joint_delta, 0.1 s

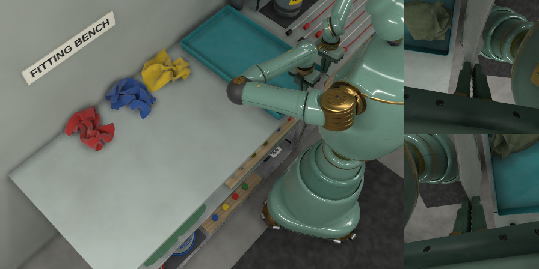R joints 104 30 -122 137 103 -70 33, 246 -110 980, -16 6 -99, 99 0 -16, 4. L joints 77 22 -95 128 110 -102 48, 247 33 981, -16 -6 -99, -99 1 16, 6. Torso joints 393. Base. Camera -124 1011 2330, 33 -36 -87, -73 -69 1

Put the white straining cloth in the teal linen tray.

R450496486463469515474501 L455508490471463516460501 B500500500
